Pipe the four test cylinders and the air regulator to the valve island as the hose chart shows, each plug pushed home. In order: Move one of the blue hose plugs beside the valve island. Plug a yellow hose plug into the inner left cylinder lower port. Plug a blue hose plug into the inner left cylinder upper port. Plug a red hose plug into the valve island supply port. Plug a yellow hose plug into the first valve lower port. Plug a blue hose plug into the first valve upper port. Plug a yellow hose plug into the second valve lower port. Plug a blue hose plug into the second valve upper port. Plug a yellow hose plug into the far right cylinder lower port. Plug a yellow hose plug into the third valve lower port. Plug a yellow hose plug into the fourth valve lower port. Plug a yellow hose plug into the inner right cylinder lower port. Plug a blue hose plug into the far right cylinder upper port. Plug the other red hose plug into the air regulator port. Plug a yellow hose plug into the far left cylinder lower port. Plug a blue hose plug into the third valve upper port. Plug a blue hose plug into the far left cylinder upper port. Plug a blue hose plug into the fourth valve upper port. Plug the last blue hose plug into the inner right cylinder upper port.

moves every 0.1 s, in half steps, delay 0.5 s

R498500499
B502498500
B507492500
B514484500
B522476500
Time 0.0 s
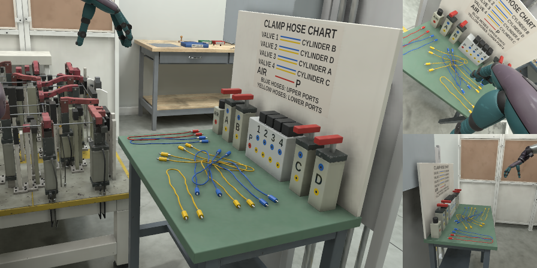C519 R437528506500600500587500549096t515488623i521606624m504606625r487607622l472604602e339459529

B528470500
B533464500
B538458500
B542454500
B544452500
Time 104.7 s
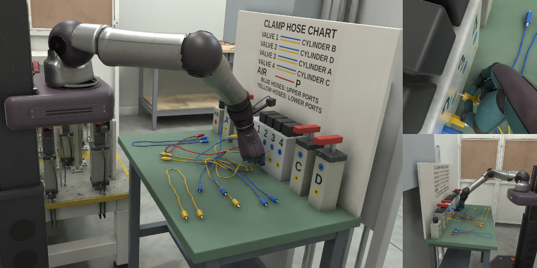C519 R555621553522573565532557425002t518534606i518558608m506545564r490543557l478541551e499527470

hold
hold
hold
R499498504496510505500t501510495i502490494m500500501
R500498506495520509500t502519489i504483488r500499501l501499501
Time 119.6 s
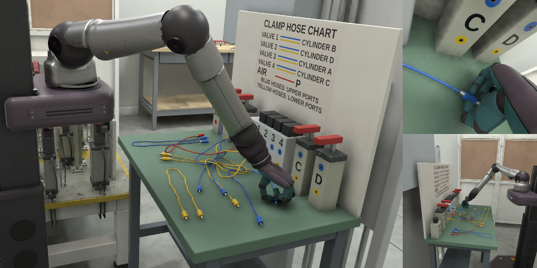C519 R561632494500600500599500485003t517532607i518559609m506543574r490540566l478539560e490514456

R490474499500502500500m500500497
R478462496500504500500m500500497r500500497l500500498
R453460491500508500500m500500497r500500497l500500498
R427466486500512500500e466468466
R407478484500514500500m500500497r500501498l500501498e460478456
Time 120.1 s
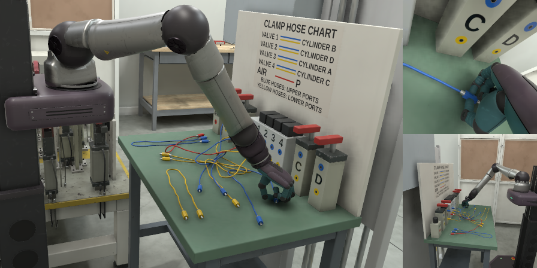C519 R561632494500600500599500485000t518536605i519558607m506543570r490540562l479539556e490514456

R395486481500514500500e458488451
R391494480500514500500e459494453
R389496482500514500500i506475481m500501499r499501499l500501499e460498456
R389500482500514500500e462502458
R391502482500514500500e462508458
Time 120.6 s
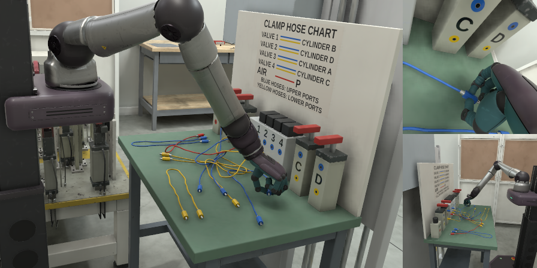C519 R553625493500600500598500480000t518536605i518558608m507543566r491540558l479540553e487507454

R397512482500514500500t503524483m500501499r500502499l500501500
R407520482500514500500
R433530488
R458536493500508500500
R480532497
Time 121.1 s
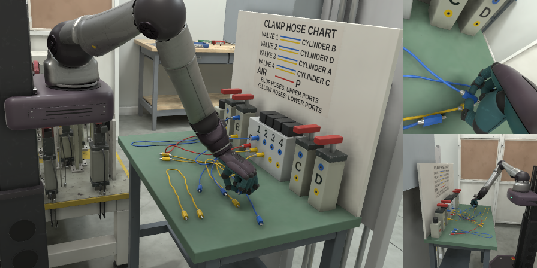C519 R529625489501600500595499469000t518536605i518558608m507544563r490541557l478541551e477506442

R490522499
hold
R498504501
hold
hold
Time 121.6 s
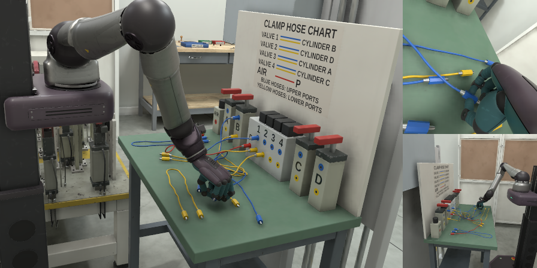C519 R517630486501600500593499463000t518536605i518558608m507545562r490543556l478542551e474511438

hold
Rt502515491i504483489
R498500499t500503499i500496499
Rt500498500i500501500
Rt500496501i500504500
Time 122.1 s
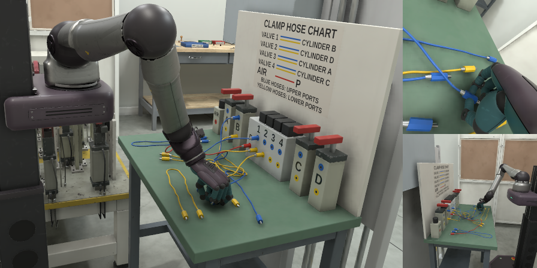C519 R517632486501600500593499462000t518536605i518558608m507545562r490543556l478542551e475514438

Rt500494500i499507499m500499502r500499501l500499501
Rt500493500i499507499m500499506r500499502l500500503
Rt499496500r500498506l500499504
Rt500499500i500501500m500500506r500499504l501497504
R498496501m500500506r500497504l501498505e497502497
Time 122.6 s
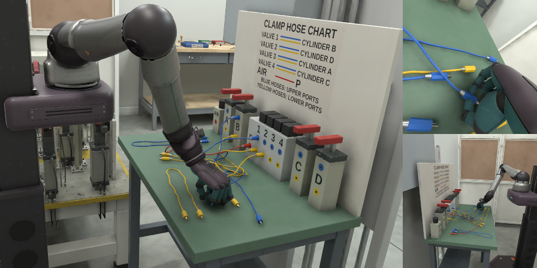C519 R517632486501600500593499462003t518534606i518559608m507545562r490543556l478542551e475514438

R498488499r500498503e493494496
R497476497m500500503r500499503e487482494
R496462493l500500502
R494456492
R494458492r500501501
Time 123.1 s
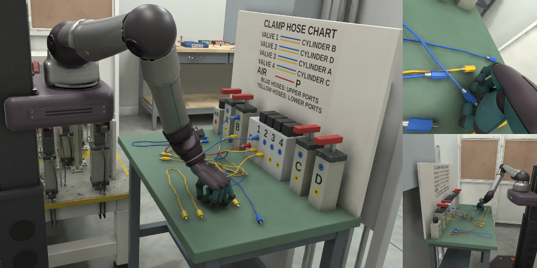C519 R517632486501600500593499462012t518528606i517566608m507544571r490540561l479539556e475514438

R495468495m500500501r500501501
Rr500501501
hold
Rr500500501
R498498499
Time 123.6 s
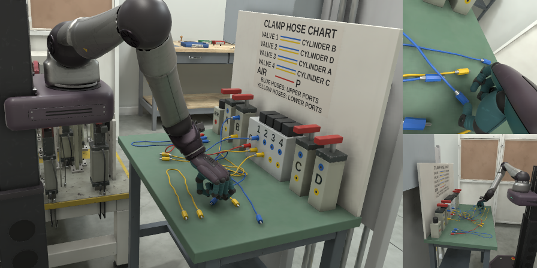C519 R516626485501600500593499462012t518528606i518566608m507544574r490539564l478539560e472510437

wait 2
R498498499504506499500
R498496501509514496500
R498494501517530490500e480526474
R496492501525546484500
R496490499531564478500e465568455
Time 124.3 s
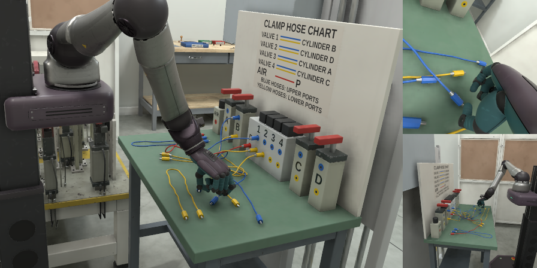C519 R516623484501600500593499462012t518528606i518566608m507544574r490540566l478539560e471505437

R496490501534578474500e468590458
R496488501528590473500e490598475
R495486503519598476500e518602497
R495486503509602484500e542602520
R496486505503604490500e554602536
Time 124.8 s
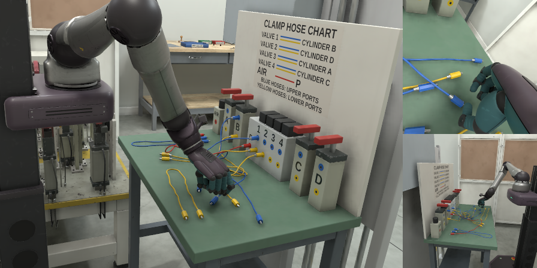C519 R516622485509599511582499442012t518528606i518566608m507544574r490540566l478539560e466511432

R496486507501606498500e567578552
R497486510498606499500e584530571
R497486510498606501500e590484581
R501486513498606501500
R504488514498606501500
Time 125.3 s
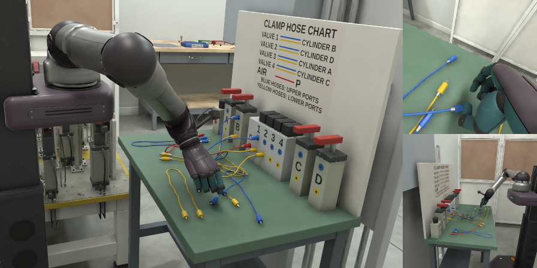C519 R516619485533594510528500404012t518528606i518566608m507544574r490540566l478539560e469531431

R506490516499606502500
R506496516500606500500
R508500517500606500500
R506504514500606500500
R507508512500604500500e542416549
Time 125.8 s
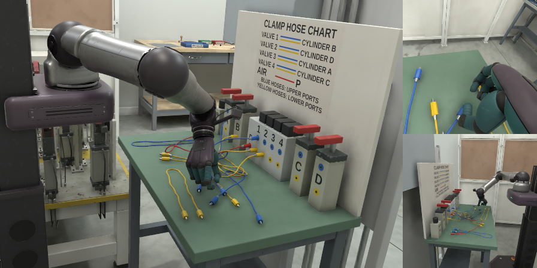C519 R516617485531594484455500411012t518528606i518566608m507544574r490540566l478539560e484535444

R506510508500604500500
R509506507499606498500
R507512504501606498500e502476501
R506516502501600498500e490500485
R504520499501586498500
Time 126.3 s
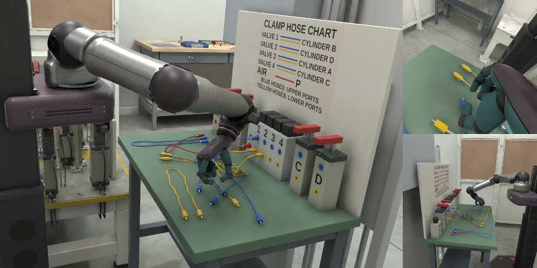C519 R517617488514594469409500458012t518528606i518566608m507544574r490540566l478539560e487543449

R502524501502570499500
R500522500502548501500
R500520500500528500500
R498514501500514500500
hold
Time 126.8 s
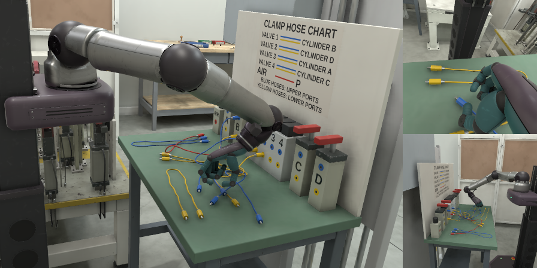C519 R518620489490594466404500529012t518528606i518566608m507544574r490540566l478539560e491532453

hold
hold
R496502499501500498500
R495508496
R491518493503498497500
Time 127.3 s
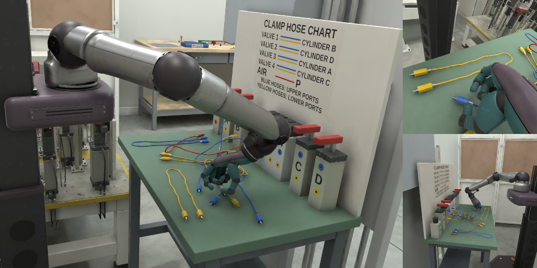C519 R518624489481594471416500554012t518528606i518566608m507544574r490540566l478539560e488536450

R490526493505498497500
R491532493
R493530496502498499500
R496524499
R498516499
R498508499501500498500
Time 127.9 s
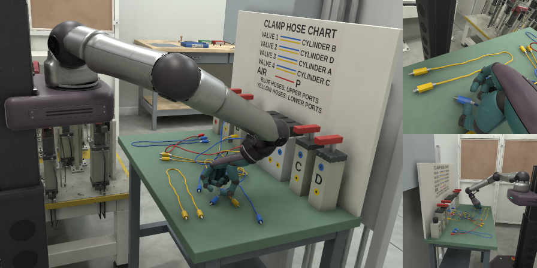C519 R517626488482594472416500554012t518528606i518566608m507544574r490540566l478539560e487538449

hold
R496500501
hold
hold
hold
